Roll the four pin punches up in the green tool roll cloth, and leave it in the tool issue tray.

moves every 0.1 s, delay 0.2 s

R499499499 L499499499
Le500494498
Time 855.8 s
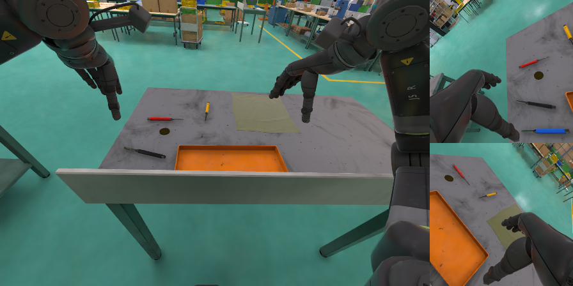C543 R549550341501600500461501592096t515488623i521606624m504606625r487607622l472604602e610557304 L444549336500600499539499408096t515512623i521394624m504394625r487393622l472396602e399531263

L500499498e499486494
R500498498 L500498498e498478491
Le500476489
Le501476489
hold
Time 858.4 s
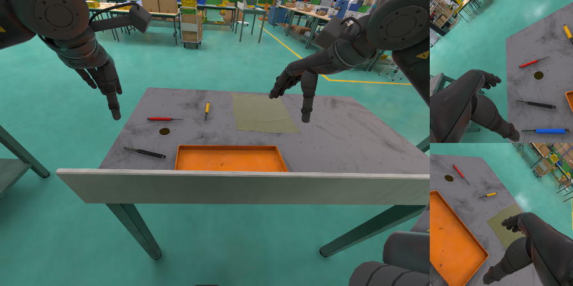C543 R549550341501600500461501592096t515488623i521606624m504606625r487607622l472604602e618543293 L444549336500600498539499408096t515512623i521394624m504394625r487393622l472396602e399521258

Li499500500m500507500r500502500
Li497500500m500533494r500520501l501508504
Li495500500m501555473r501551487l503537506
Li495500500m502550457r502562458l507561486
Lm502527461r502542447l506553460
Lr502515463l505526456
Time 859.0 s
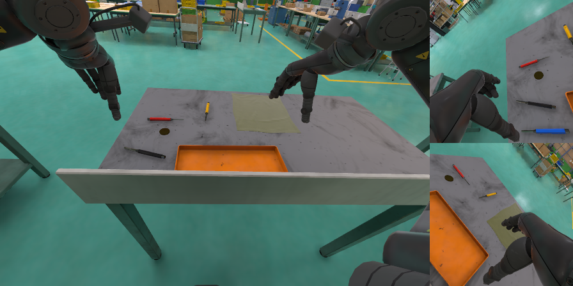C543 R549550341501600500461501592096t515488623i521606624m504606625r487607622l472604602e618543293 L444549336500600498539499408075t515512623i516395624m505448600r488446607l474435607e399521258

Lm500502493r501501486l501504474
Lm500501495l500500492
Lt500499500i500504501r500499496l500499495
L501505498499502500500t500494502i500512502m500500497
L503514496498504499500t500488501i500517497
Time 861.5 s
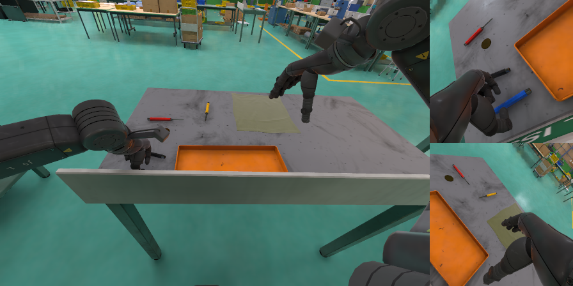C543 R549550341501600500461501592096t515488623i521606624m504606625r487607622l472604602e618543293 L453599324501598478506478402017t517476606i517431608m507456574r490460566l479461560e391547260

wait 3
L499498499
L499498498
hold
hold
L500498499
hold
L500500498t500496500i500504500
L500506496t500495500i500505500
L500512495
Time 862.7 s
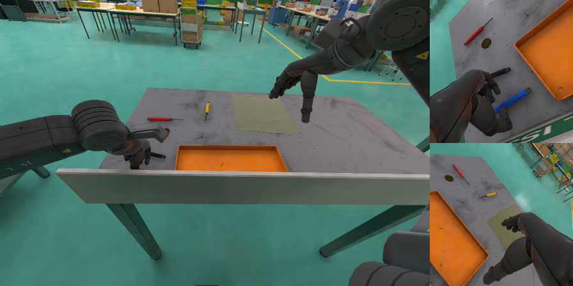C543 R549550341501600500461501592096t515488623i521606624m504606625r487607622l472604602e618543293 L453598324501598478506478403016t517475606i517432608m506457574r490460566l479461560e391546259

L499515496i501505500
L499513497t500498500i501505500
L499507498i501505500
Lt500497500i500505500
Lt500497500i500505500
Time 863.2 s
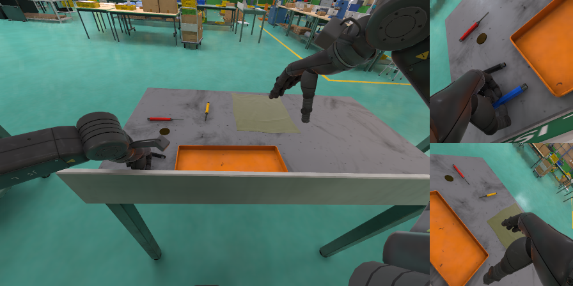C543 R549550341501600500461501592096t515488623i521606624m504606625r487607622l472604602e618543293 L453604323501598479506479402007t517470606i518439608m506457574r490460566l479461560e391549259

Lt500497500i500505500
Lt500497500i500499500
Lt501498498i501503498m500500499l500500499
Lt501492496i502508495m500500497r500500497l500500497
L499498499t502488493i503513492l501500497
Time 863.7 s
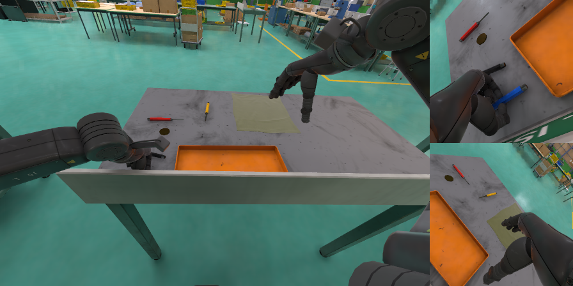C543 R549550341501600500461501592096t515488623i521606624m504606625r487607622l472604602e618543293 L452604323501598479506479402003t517467606i518442608m506457574r490460566l479461560e390549259

L499490500t501488494m500500497r500500497
L498480503502500500500t501487493i503514492m500500497r500500497l501499498
L498470510506499500500m500500497l501500498
L499467513509497501500i503513493m500500497r500500497l500500498
L499469514509497501500m500500497r500500497l500500498
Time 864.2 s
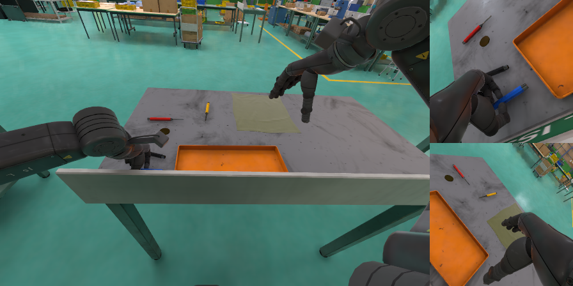C543 R549550341501600500461501592096t515488623i521606624m504606625r487607622l472604602e618543293 L452598324501598481506481402002t518466606i519443608m506457569r490460561l479460556e390547259

L499476512508498500500
L499486507505499500500i503513492m500500497r500499497l500499498
hold
hold
Lm500499498r499499499l500499499
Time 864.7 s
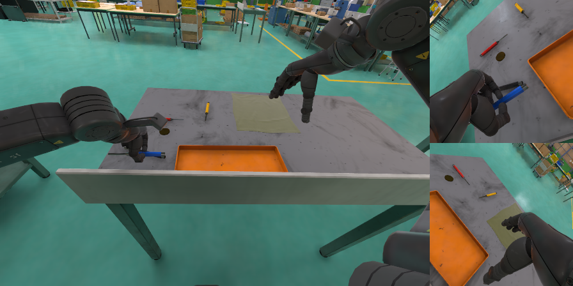C543 R549550341501600500461501592096t515488623i521606624m504606625r487607622l472604602e618543293 L452589330500600492509492401002t518466606i518443608m506456565r490459557l479459552e391543259

hold
B503496495
Lr500499499l500500499 B509488482
B516477466
B523465451
B528456439
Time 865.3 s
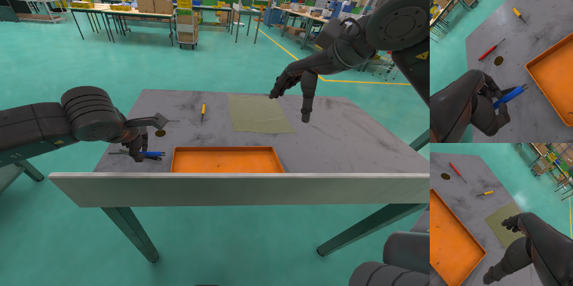C543 R549549342502600500461500592096t515488623i521606624m504606625r487607622l472604602e620543294 L452589330501600492509492401002t518466607i518443608m506455563r490458556l478458551e393543261

B532451431
B533448427
B533447427
B531451431
B527458439
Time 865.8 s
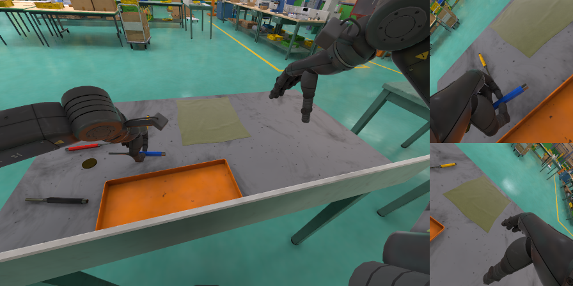C543 R549550341501600500461501592096t515488623i521606624m504606625r487607622l472604602e619543292 L452589329500600492509492401002t518466606i518443608m506455563r490457556l478459551e392543259

B522466451
B516476466
B509488483
hold
hold
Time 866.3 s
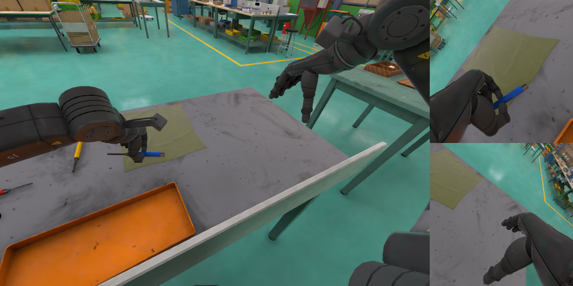C543 R548550340501600500461501592096t515488623i521606624m504606625r487607622l472604602e617543291 L451589329500600492509492401002t518466606i518443608m506455563r490457556l478459551e390543257

hold
hold
hold
hold
hold
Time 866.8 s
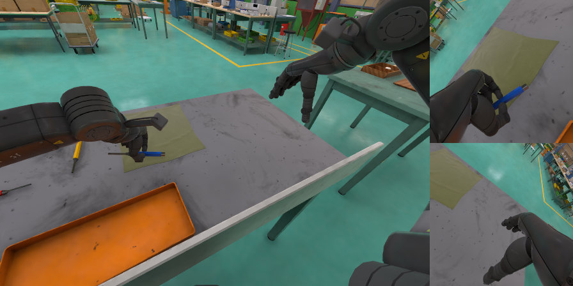C543 R549550341501600500461501592096t515488623i521606624m504606625r487607622l472604602e618543293 L452589330500600492509492401002t518466606i518443608m506455563r490457556l478459551e391543259

hold
R499498498 L499500509501497500500
R500499499 L500502523503493501500
L501505539504488501500
L501506548505485501500
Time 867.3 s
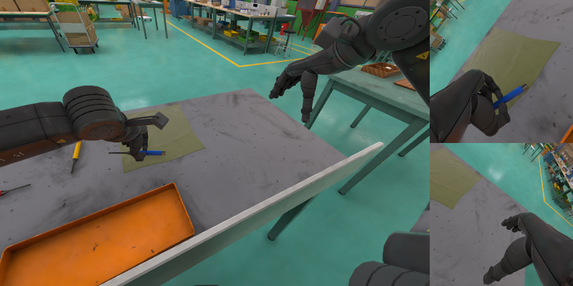C543 R549550341501600500461500592096t515488623i521606624m504606625r487607622l472604602e618543293 L452590334500600493513493401002t518466606i518443608m506455563r490457556l478459551e393543261

L501506552506483501500
L501506553506484502500
L501510548506486502500
L501514543505489501500
L500519534503493501500
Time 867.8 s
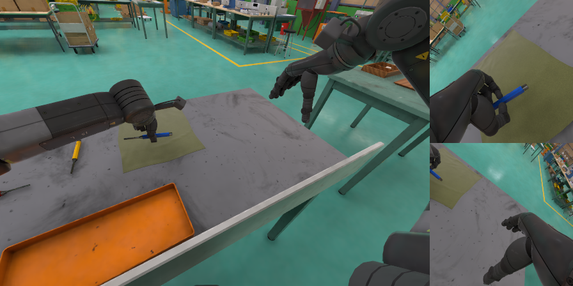C543 R549550341501600500461501592096t515488623i521606624m504606625r487607622l472604602e618543292 L452594358498600501537501407002t518466606i518443608m506455563r490457556l478459551e410546274

L499520526502496500500
L499519515
L499515507
L500508501
Lt499487492r500499500
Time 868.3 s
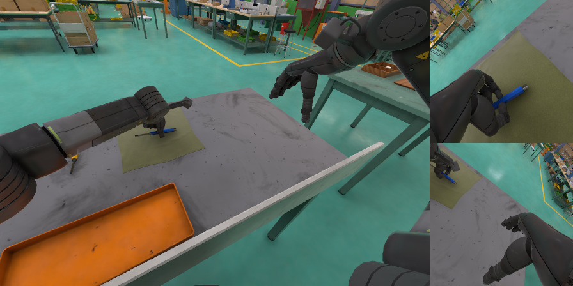C543 R549550341501600500461501592096t515488623i521606624m504606625r487607622l472604602e618543292 L452603370498600503544504410002t518466606i518443608m506455563r490457556l478459551e421552278

hold
hold
L499499499t500490495i502511494
L499497499t501497499i501504498
L499496499t501501500i500500499
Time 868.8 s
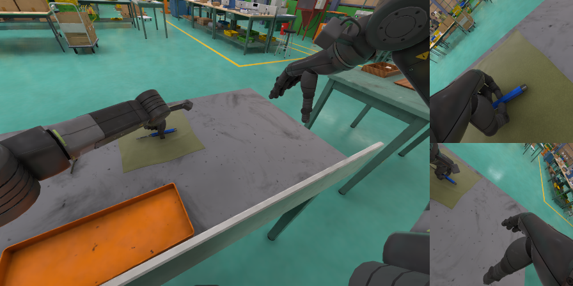C543 R549550341501600500461501592096t515488623i521606624m504606625r487607622l472604602e618543293 L453604370498600504544504410002t517466606i518443608m506455563r490457556l478459551e421552279

L499494499t501502500i500499499
L497486498500499500500t500502500i500498499
L493478496500497500500t500503500i500497500
L481474490500489500500t500505500i499493500m500501503r500502502l500501502
L469476484500481500500t500503500m500501507r500501503l500501503
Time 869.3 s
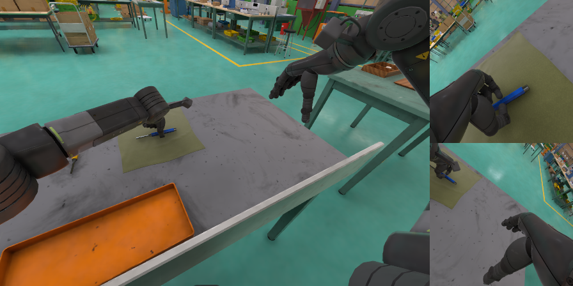C543 R549550341501600500461501592096t515488623i521606624m504606625r487607622l472604602e618543292 L452599370498600503545504411006t518469606i518441608m506455563r490457556l478459551e420550278

L461483480500474499500m500501508r500502507l501503504
L459491479500470499500m500500506r500500505l501501505
L459498479499468499500m500500505r500501503
L459499480499468499500r500500502l500500503
L459499480499468499500r500500502
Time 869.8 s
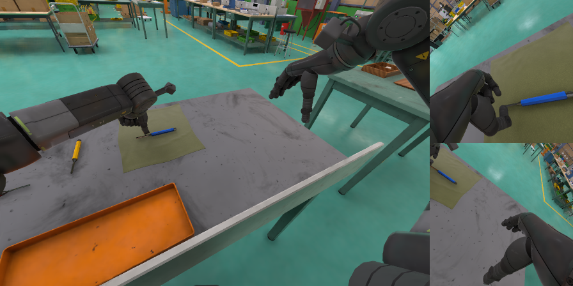C543 R549550341501600500461501592096t515488623i521606624m504606625r487607622l472604602e618543293 L435593362498600503577503436011t518472606i517435608m506457572r490459563l479461557e414545276

L459499479499468499500r500500502l500500502
L459499479499468499500r500500502
L458499479499468499500r500501501
L460500480499469499500r500501501
L460502480499468499500
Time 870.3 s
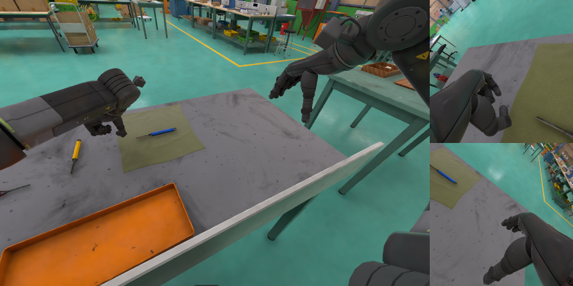C543 R549550341501600500461501592096t515488623i521606624m504606625r487607622l472604602e618543293 L416593353499600501599501484011t518472606i517435608m506457574r490459565l478461559e411545274

L457507479499469499500
L456512479499472499500
L462515481500479500500
L473514484500487500500
L486508490500494500500
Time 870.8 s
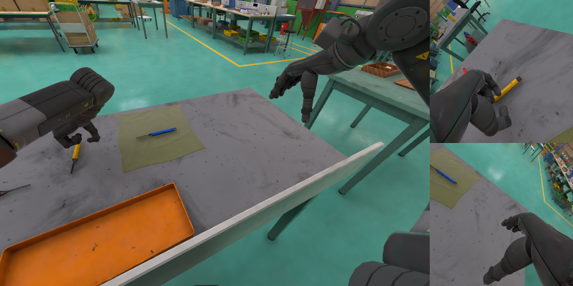C543 R549550341501600500461501592096t515488623i521606624m504606625r487607622l472604602e618543292 L396597344501600500595499532011t518472606i517435608m506457574r490460566l478461559e409549273

L494503495
hold
hold
hold
L499504498t500495500i501505500
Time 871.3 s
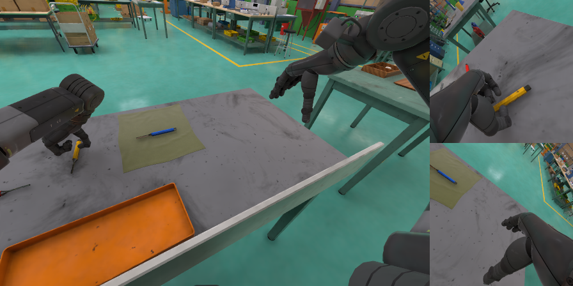C543 R549550341501600500461501592096t515488623i521606624m504606625r487607622l472604602e618543292 L392600342501600500593499537011t518472606i517435608m506457574r490460566l478461559e407550272

L499509498500499500500
L499513497i501505500
L500511498i500505500
L500507498i500505500
Lt500501500i500501500
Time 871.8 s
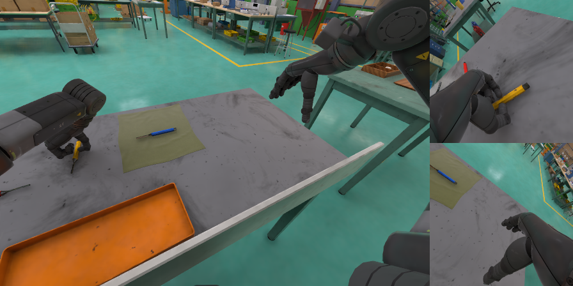C543 R549550341501600500461501592096t515488623i521606624m504606625r487607622l472604602e618543292 L392604341501600500593499538003t518467606i518440608m506457574r490460566l478461559e407552272

L500500499t500497498i501504497m500500499r500500499l501500499
Lt501491495i502509494m500500497r500500497l501500497
Lt501488493i502512493
Lt501489494m500500497r500500497l501500497
Lt501488494i502512494m500500497r500500497l501500498
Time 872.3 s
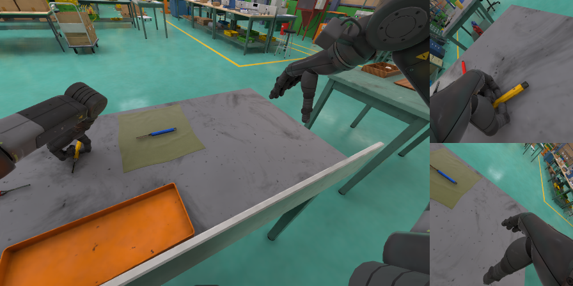C543 R549550341501600500461501592096t515488623i521606624m504606625r487607622l472604602e618543292 L392605341501600500593499538001t518466605i519443607m506457571r490460563l479461557e407553272

L499497499m500500497l500500498
L499487498m500500497r500500497l500500498
L499476498i498512493m500500497l500500498
L499469498m500500497r500499497l500499498
L500471498
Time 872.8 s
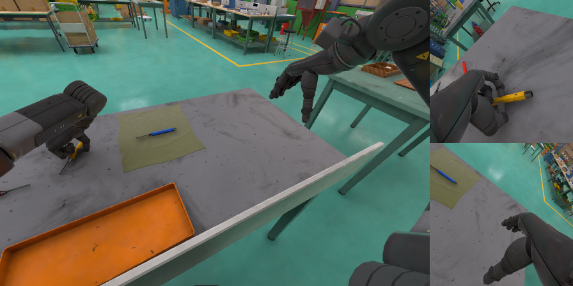C543 R549550341501600500461501592096t515488623i521606624m504606625r487607622l472604602e618543292 L392601341501600500593499538000t516465605i524444607m506457567r490460559l479461554e407550272

L500480498t504489494i497512492m500499498l500499498
Lt504489495m500499498r499499499
hold
hold
L510499503501508501500m500499499r500499499l500499500e499503500
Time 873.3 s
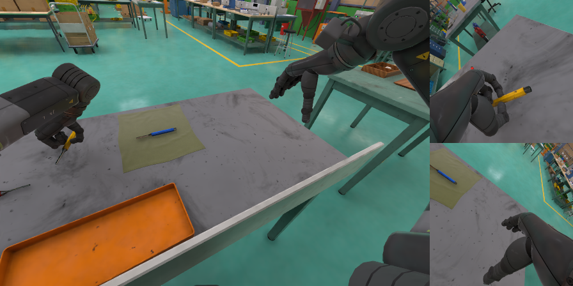C543 R549550341501600500461501592096t515488623i521606624m504606625r487607622l472604602e618543292 L392593341501600500593499538000t518465605i521443608m506456563r490459557l478459551e407546272

L522499508501517502500
L535498512501526503500
L540498513501530504500
L544497514502533504500
L545498514502533503500
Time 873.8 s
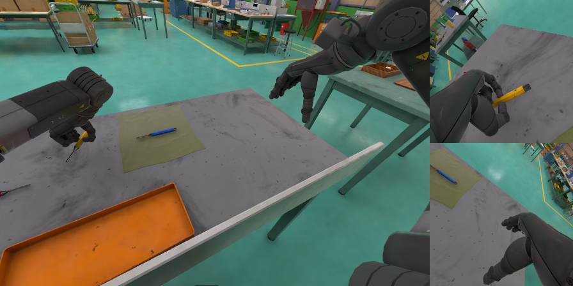C543 R549550341501600500461501592096t515488623i521606624m504606625r487607622l472604602e618543292 L404593346497600501600503509001t518465605i520443608m506455562r490458556l478458551e406546271

L545497514502532503500
L546498515502533503500
L547498515502533504500
L548499515502533504500
L546499514502532503500
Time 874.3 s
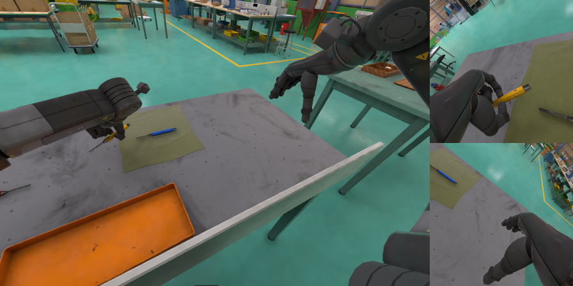C543 R549550341501600500461501592096t515488623i521606624m504606625r487607622l472604602e618543292 L426593353493600506589509455001t518465605i520443608m506455562r490458556l478458551e407544272

L544500513502532503500
L543503512502531503500
L542508512502528503500
L537516511501521502500
L530521509501514501500t503488494r500499499
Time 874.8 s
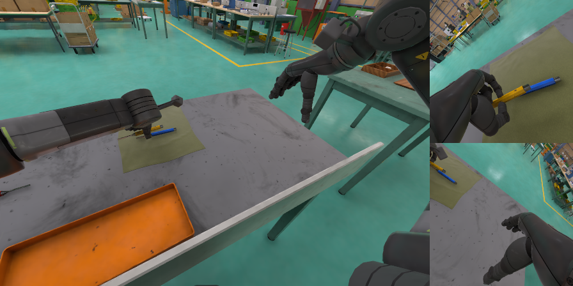C543 R549550341501600500461501592096t515488623i521606624m504606625r487607622l472604602e618543293 L447595360491599513554515417001t518465605i520443608m506455562r490458556l478458551e411545274

L519522506501507500500
L509517502501503500500
L502510499
hold
hold
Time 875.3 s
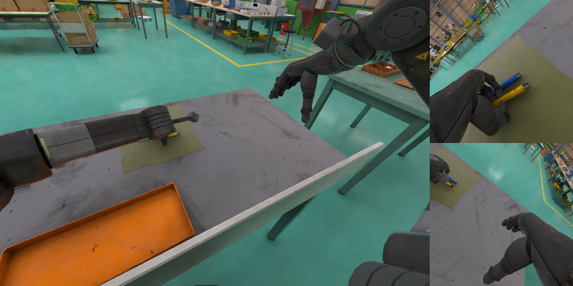C543 R549550341501600500461501592096t515488623i521606624m504606625r487607622l472604602e618543292 L456604363492599515542517411001t519465605i520443608m506455562r490457556l478458551e415550276

L499498499
hold
Lt501494497i500507496
L499497499t500499500i500501500
L499496499t500501500i500499500
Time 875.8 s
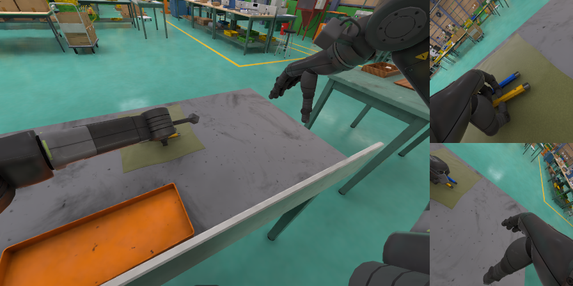C543 R549550341501600500461501592096t515488623i521606624m504606625r487607622l472604602e618543293 L456604363492599515542517411002t519465605i520443608m506455562r490457556l478458551e415550276

L499495499t500502500i500499500
L499491498t500503500i500499499
L497482497t500503501i500498499
L488475491499500499500t499504500i499494500m500501504r500501504l500501501e486492493
L472472483t499502500m500502507l501502505e472488485
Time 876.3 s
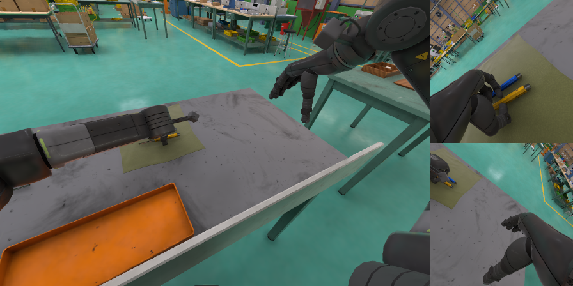C543 R549550341501600500461501592096t515488623i521606624m504606625r487607622l472604602e618543293 L456601363492599515542517411006t519469606i520440608m506455562r490457556l478458551e415548276

L459480474498499499500t499501500i498496500m500501508r500502507l500501504
L452487469498499499500t499500500m500500506l500501503
L451496467497499499500m500500505r500499503l500500502
L451499468497500499500r500500502
L450500468497500499500r500500502l501500502
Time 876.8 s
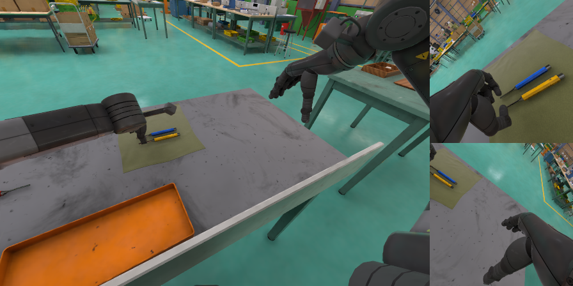C543 R549550341501600500461501592096t515488623i521606624m504606625r487607622l472604602e618543293 L438593351494599512544514411010t518471606i518435608m506456572r490459563l478460556e398544265

L451500468498499498500
L451500467498499498500l500500502
L451499466497499499500r500501501
L451498467497499499500
L453499468497499499500l501501501
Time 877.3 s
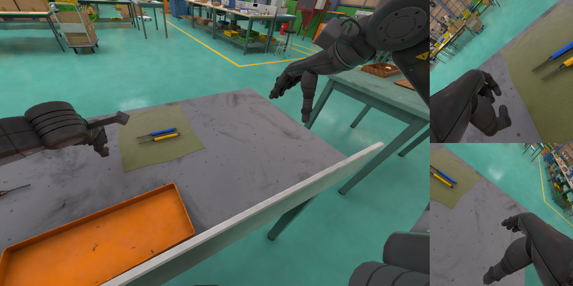C543 R549550341501600500461501592096t515488623i521606624m504606625r487607622l472604602e618543293 L415593336496600508545509411010t518471606i518435608m506457574r490459565l478460559e380544245

L452499469
L451498469498499499500
L449497469498499499500
L450497468497499499500
L452498468497500499500
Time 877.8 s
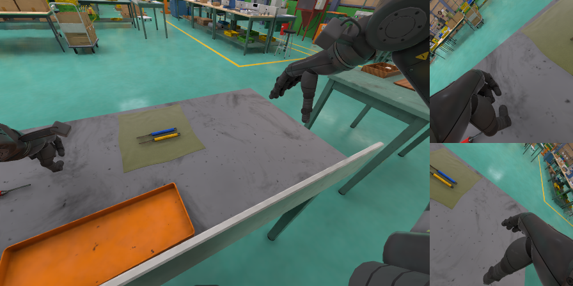C543 R549550342501600500461501592096t515488623i521606624m504606625r487607622l472604602e619543293 L391593321497600504546505412010t518471606i518435608m506457574r490460566l479461560e371545224

L452499468497500498500
L452503468498499499500
L452510468498499499500e497503466
L459515472
L467516479499499499500
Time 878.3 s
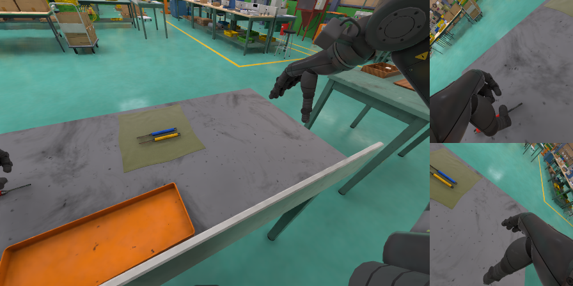C543 R549550342501600500461501592096t515488623i521606624m504606625r487607622l472604602e619543293 L368594306499600500547501412010t518471606i518435608m506457574r490460566l479461560e368548206

L480512487
L490506494
hold
hold
hold
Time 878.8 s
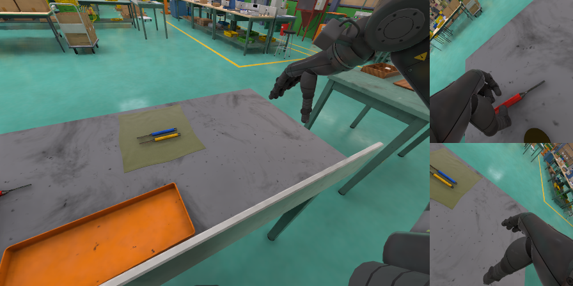C543 R549550342501600500461501592096t515488623i521606624m504606625r487607622l472604602e619543293 L359600300500600499548499412010t518471606i518435608m506457574r490460566l479461560e367549200

hold
L501499500
L502499500
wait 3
L500504497t500495500i500505500
L501509496
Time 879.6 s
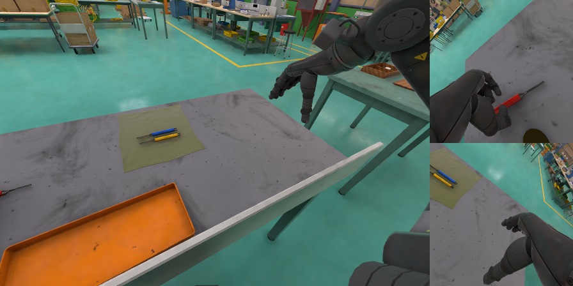C543 R549550342501600500461501592096t515488623i521606624m504606625r487607622l472604602e619543293 L359600300500600499548499412010t518471606i518435608m506457574r490460566l479461560e367549200

L501513496500499500500i500505500
L501512498i501505500
L500508498i501505500
Lt500501500i500501500
Lt501498498i501504497m500500499r500500499l500500499
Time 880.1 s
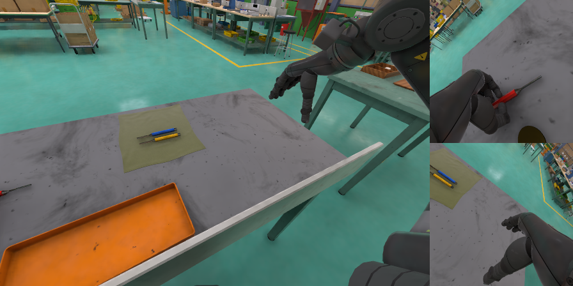C543 R549550342501600500461501592096t515488623i521606624m504606625r487607622l472604602e619543293 L359605299500600499548499413003t518466606i518441608m506457574r490460566l479461560e367551199

Lt501492495i501509494m500500497r500500497l500500497
Lt501488494i502512493
Lm500500497r500500497l501500497
Lt501487495i502512494m500500497r500500497l501499497
L500496500m500500497r500500497
